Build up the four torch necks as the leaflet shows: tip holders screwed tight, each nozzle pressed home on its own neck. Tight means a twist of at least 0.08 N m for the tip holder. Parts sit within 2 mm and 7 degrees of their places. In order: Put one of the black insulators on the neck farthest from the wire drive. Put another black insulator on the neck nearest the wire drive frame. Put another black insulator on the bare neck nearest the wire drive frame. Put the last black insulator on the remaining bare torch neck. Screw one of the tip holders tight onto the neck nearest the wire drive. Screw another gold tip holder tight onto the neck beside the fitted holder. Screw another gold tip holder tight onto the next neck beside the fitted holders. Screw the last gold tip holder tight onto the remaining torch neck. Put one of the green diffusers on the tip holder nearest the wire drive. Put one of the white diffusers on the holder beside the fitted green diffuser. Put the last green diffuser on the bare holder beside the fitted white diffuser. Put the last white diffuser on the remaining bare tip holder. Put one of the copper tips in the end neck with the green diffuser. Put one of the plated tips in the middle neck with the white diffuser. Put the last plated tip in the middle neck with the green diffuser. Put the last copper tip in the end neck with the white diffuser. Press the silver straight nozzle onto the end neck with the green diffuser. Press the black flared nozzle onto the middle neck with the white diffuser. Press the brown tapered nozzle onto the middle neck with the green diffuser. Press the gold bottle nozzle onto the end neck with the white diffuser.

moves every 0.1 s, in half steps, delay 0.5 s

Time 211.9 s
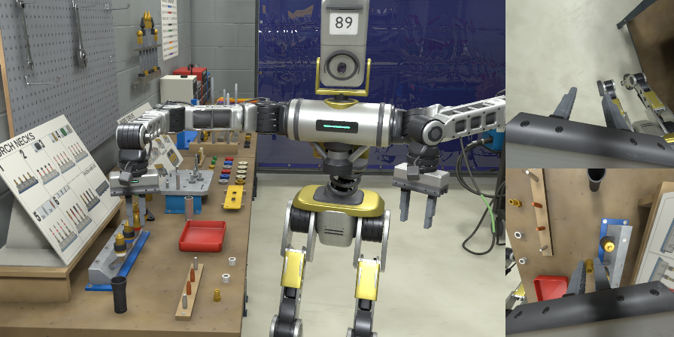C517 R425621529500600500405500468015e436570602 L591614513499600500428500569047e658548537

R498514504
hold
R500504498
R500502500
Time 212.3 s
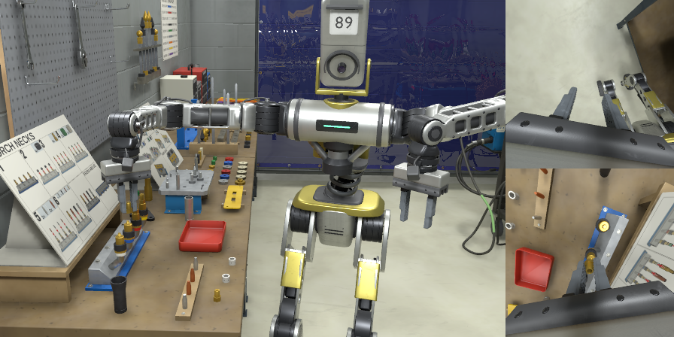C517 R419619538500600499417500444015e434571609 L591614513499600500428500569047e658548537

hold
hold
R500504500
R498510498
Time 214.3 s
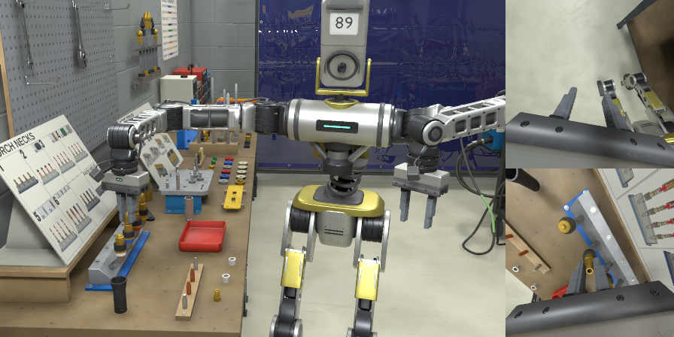C517 R418626539500600499416500554015e434572610 L591614513499600500428500569047e658548537

R500502498500608500500
R500502498500608500500
R500502500498610500500
R500502500498610500500
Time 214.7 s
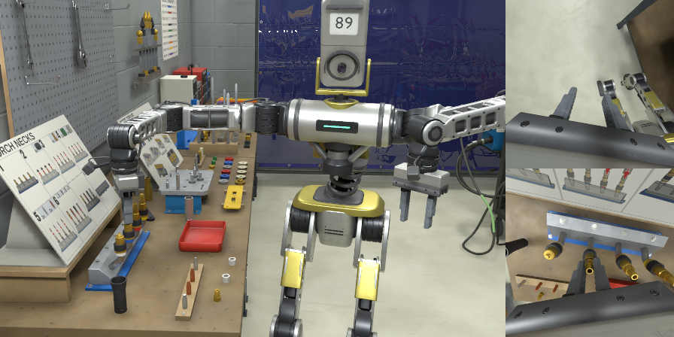C517 R418626539499600500481500598015e434573609 L591614513499600500428500569047e658548537

R500502500500608500500
R500502498500602498500
R500502498500566498500
hold
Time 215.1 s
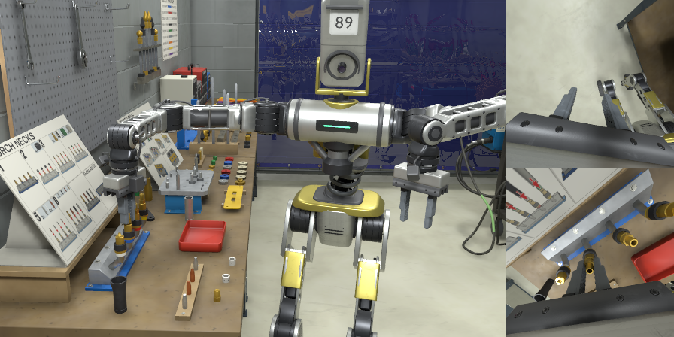C517 R418626539499600500557500582015e434572609 L591614513499600500428500569047e658548537

hold
hold
R500502500500500500515
R500502500500500500512
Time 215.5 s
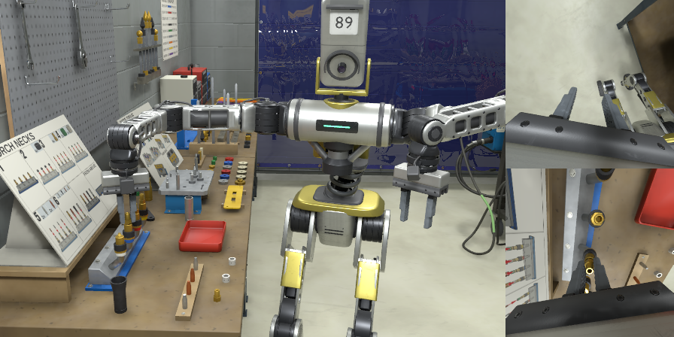C517 R418626539500600500598500521015e434573609 L591614513499600500428500569047e658548537

hold
hold
R500500500500476500500
R500500500500432500500e500494502 Le500500500
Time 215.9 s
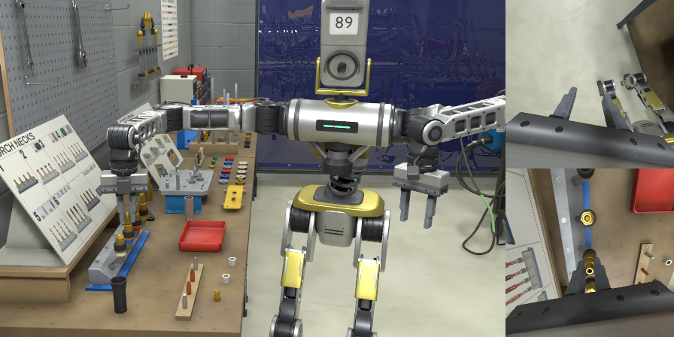C517 R418626539500600500599500516020e434573609 L591614513499600500428500569047e658548537

R500500502500402500500
R500498500500392500500
R500500500500390500500
R500500500500390500500
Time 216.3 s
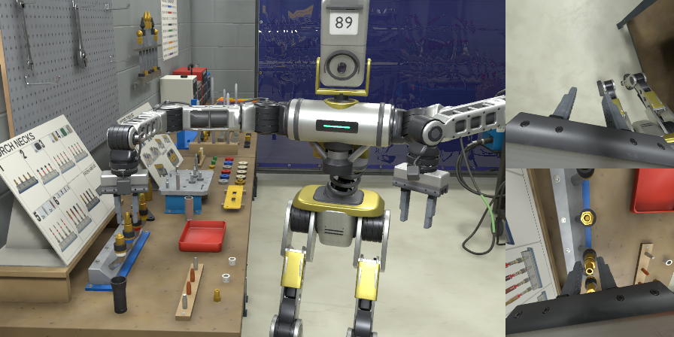C517 R418626539500600500597500523027e434573609 L591614513499600500428500569047e658548537

R498500500500390500500
R498500500500390500500
R500500500500390500500e500494502 Le500500500
R500500500500390500500
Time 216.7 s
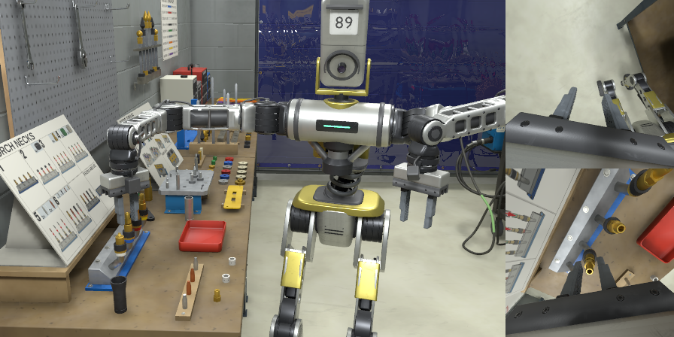C517 R418626539500600500555500583027e434572609 L591614513499600500428500569047e658548537

R500500500500392500500
R500502500500392500500
R500500500500390500500
R500500500498390500500
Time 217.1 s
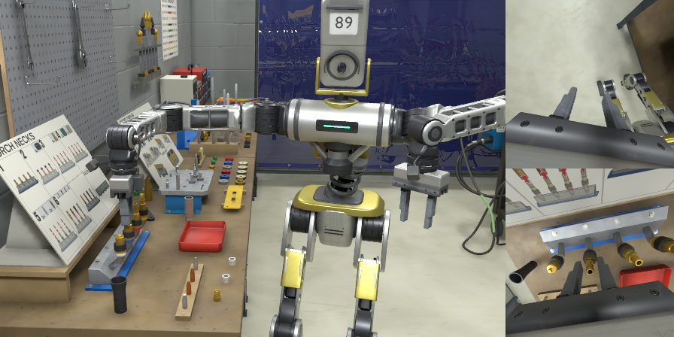C517 R418626539500600500488500599027e434573609 L591614513499600500428500569047e658548537

R500500500498390500500
R500500500500390500500
R500500500500390502500e502494500
R500500500500390500500
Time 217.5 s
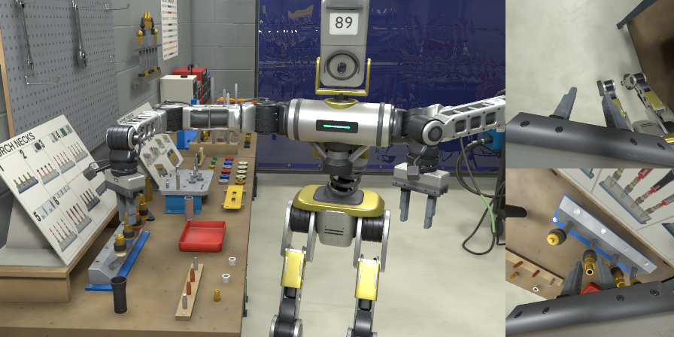C517 R418626539500600500415500552027e434573609 L591614513499600500428500569047e658548537

R500498500500390500500
R500500500500390500500
R500500500500392500500
R500500500500392500500
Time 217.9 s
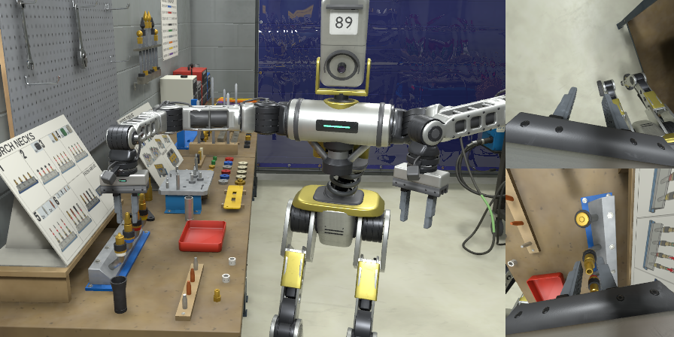C517 R418626539500600499403500474027e434573609 L591614513499600500428500569047e658548537

R500500500500390500500
R500500500500390502500
R500500500500390502500e500496498
R500500500500390500500
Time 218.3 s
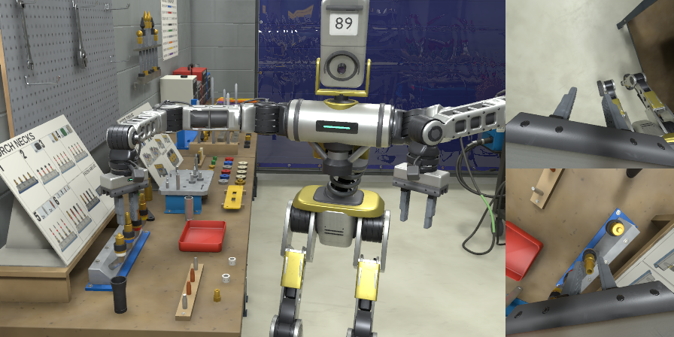C517 R418626539501600500452500412027e434573609 L591614513499600500428500569047e658549537

R500500500500414500500
R500502500500458500500
R500500500
hold
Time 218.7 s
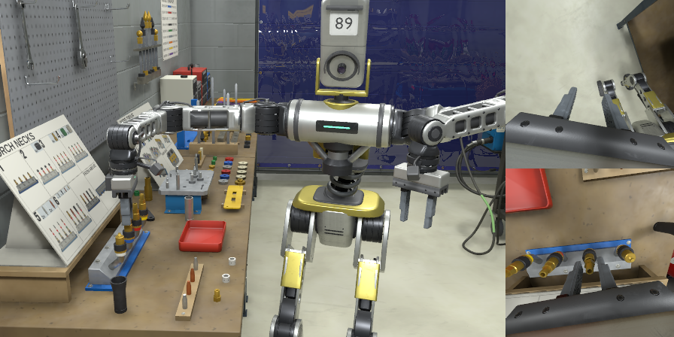C517 R418626539500600500530500405027e434573610 L591614513499600500428500569047e658548537

R500500500500500500473
hold
R500500500
hold
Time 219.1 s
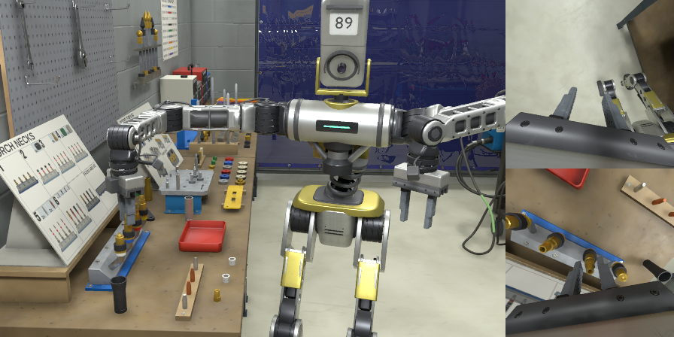C517 R418626539500600500564500423027e434573610 L591614513499600500428500569047e658548537

R500500500500524500500
R500500500500568500500
R500500500500598500500
R500500500500608500500
R500500500500608500500e502492500
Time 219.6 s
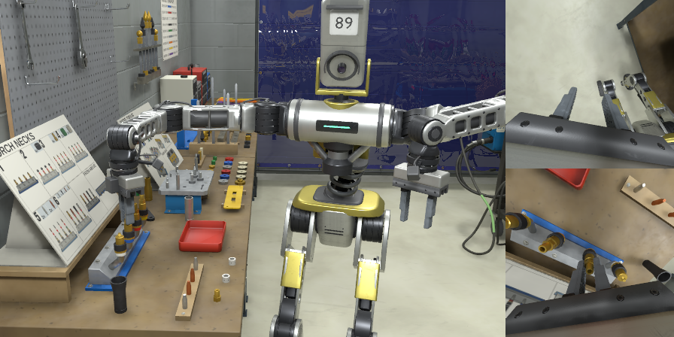C517 R418626539500600500564500423015e434573610 L591614513499600500428500569047e658548537

R500500500500610500500
R500500500500610500500
R500498500500610500500
R500498500500610500500
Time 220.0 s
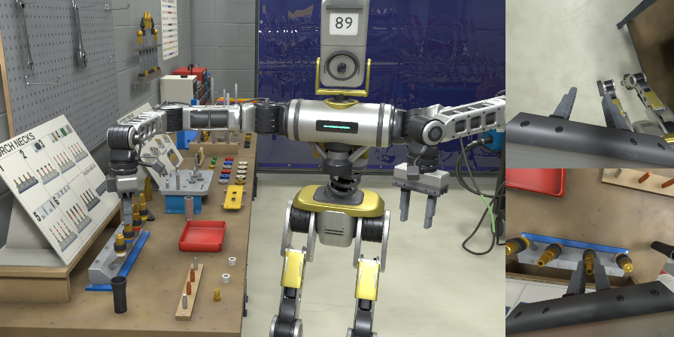C517 R418626539500600500518500402015e434573609 L591614513499600500428500569047e658548537

R500498500498610500500
R500500500498610500500
R500498500500608500500
R500498500500608500500
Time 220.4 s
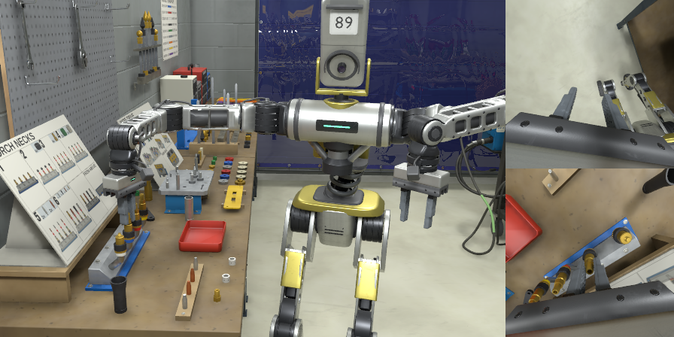C517 R418626539500600500441500419015e434572609 L591614513499600500428500569047e658548537

R500500500498610500500e502492502
R500500500498610500500
R498500500500610500500
R498500500500610500500
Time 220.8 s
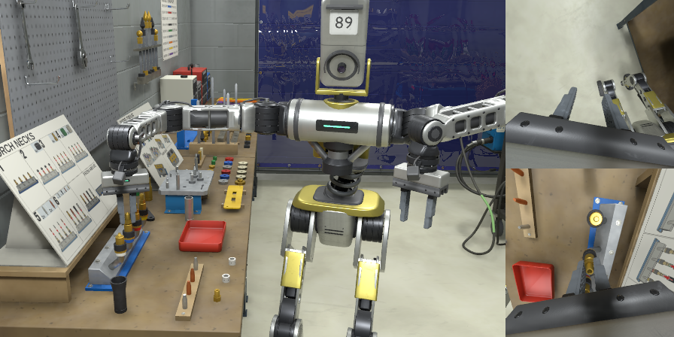C517 R418626539500600499401500487015e434573609 L591614513499600500428500569047e658548537

R498500500500610500500
R498500500500610500500
R498500500500610500500
R498500500498610500500
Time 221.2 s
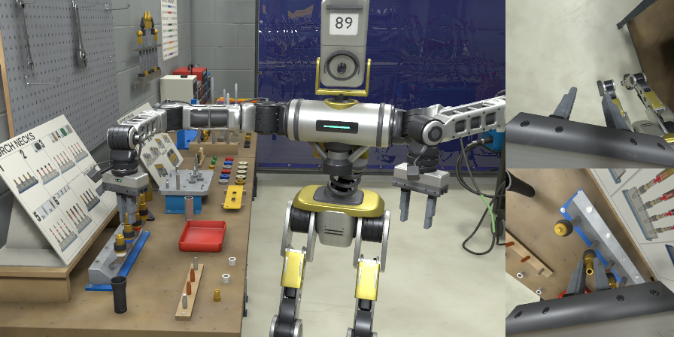C517 R418626539500600499421500562015e434572609 L591614513499600500428500569047e658548537

R498500500498610500500
R498500500500610500500e502494502
R498500500500610500500
R498500500500610500500
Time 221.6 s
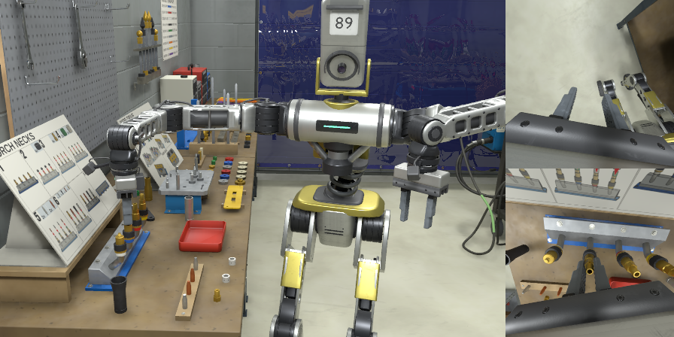C517 R418626539499600500480500598015e434573609 L591614513499600500428500569047e658548537

R498500500500610500500
R500500500500584500500
R500500500500542500500
hold
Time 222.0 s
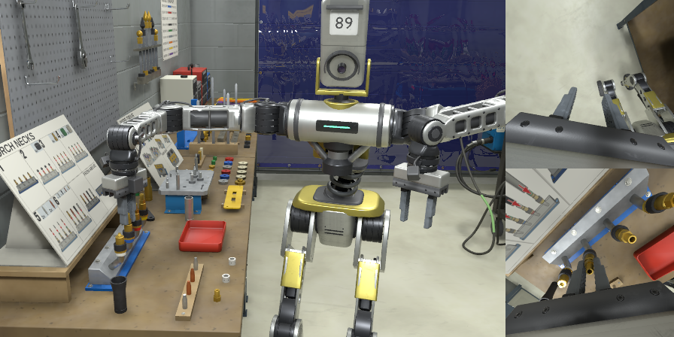C517 R418626539500600500565500576015e434572609 L591614513499600500428500569047e658548537

hold
R500500500500500500514
R500500500500500500512
hold
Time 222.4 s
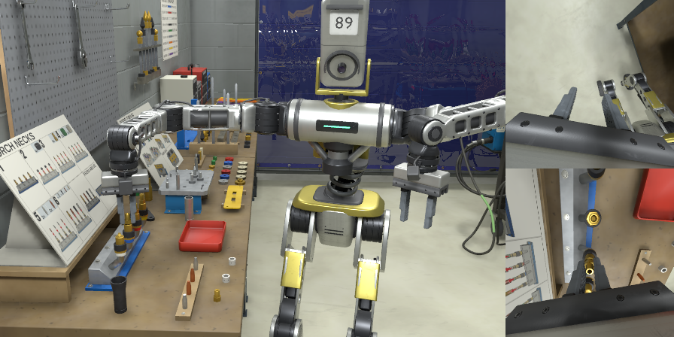C517 R418626539500600500598500519015e434573609 L591614513499600500428500569047e658548537

hold
R500500500500492500500
R500500500500456500500
R500500500500416500500
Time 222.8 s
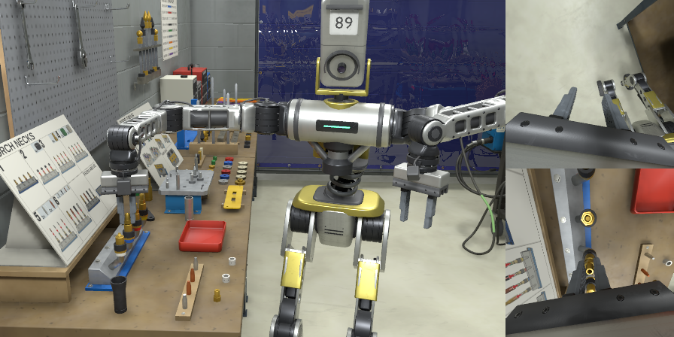C517 R418626539500600500599500517029e434573609 L591614513499600500428500569047e658548537

R500500500500394500500
R500500500500390500500e502494502
R500500502500390500500
R500498500500390500500
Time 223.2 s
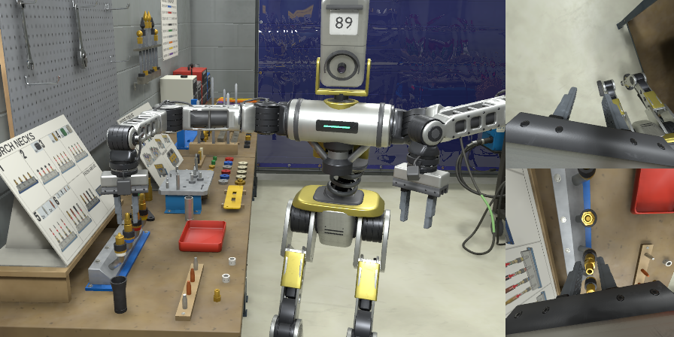C517 R418626539500600500597500523027e434573609 L591614513499600500428500569047e658548537

R500500500500390500500
R500500500500390500500
R500500500500390500500
R498500500500392500500
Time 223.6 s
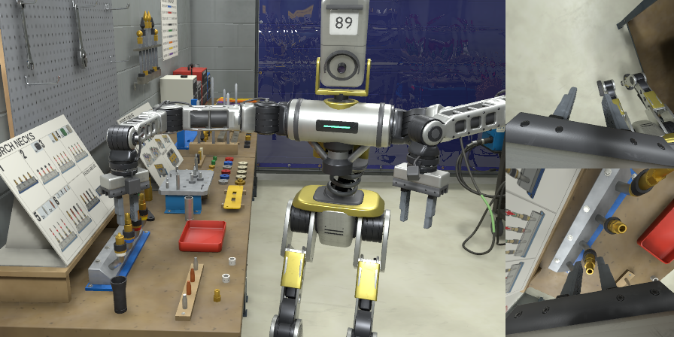C517 R418626539500600500555500584027e434572609 L591614513499600500428500569047e658548537

R498500500500392502500
R500500500500390502500
R502500500500390500500e500494502 Le500500500
R500500500500390498500
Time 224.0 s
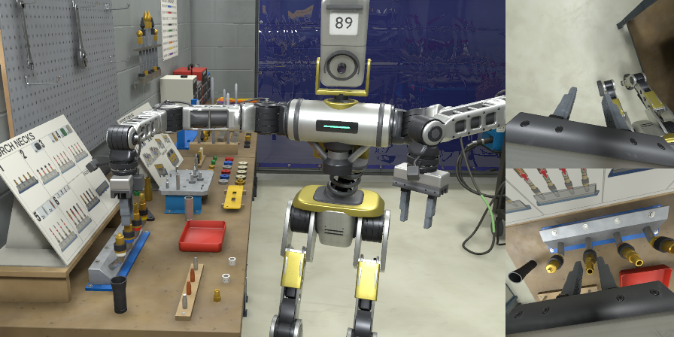C517 R418626539500600500477500597027e434573609 L591614513499600500428500569047e658548537

R500500500500390500500
R500500500500390500500
R500500500500390500500
R500500500500390500500
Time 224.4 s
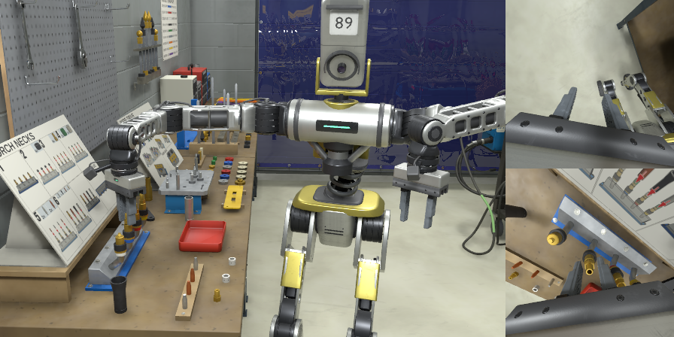C517 R418626539499600499414500551027e434573609 L591614513499600500428500569047e658548537

R500500500500392500500
R500500500500392500500
R500500500500390500500e502494502
R500500500500390500500
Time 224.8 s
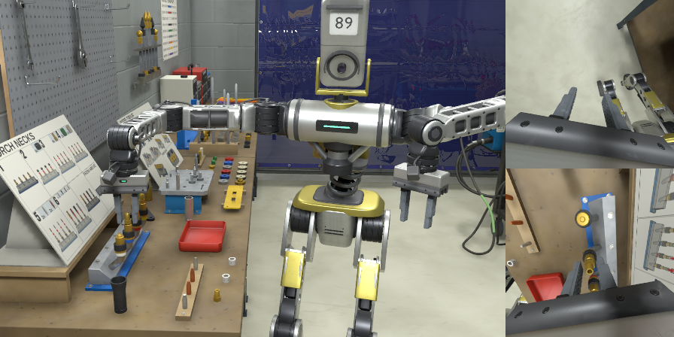C517 R418626539500600500401500483027e434573609 L591614513499600500428500569047e658548537

R500500500500390500500
R500500500500390500500
R500500500500390500500
R500500500500398500500
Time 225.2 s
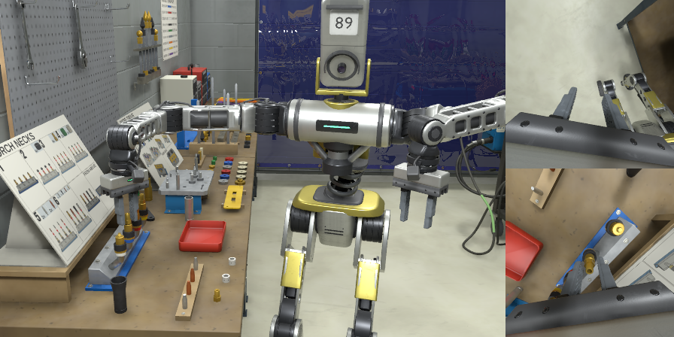C517 R418626539500600500452500412027e434573609 L591614513499600500428500569047e658548537

R500500500500436500500
R500500500500476500500
hold
R500500500500500500473
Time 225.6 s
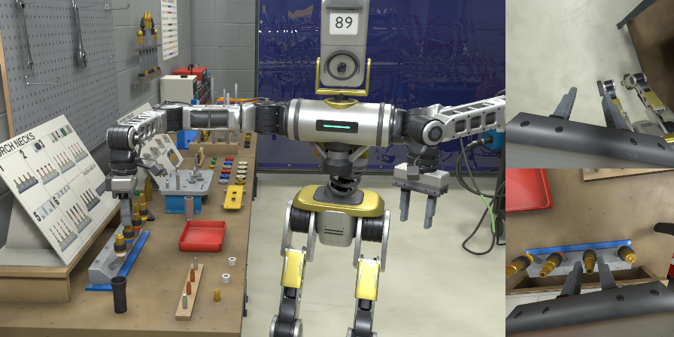C517 R418626539501600500530500405027e434573609 L591614513499600500428500569047e658548537

hold
hold
hold
R500500500500508500500
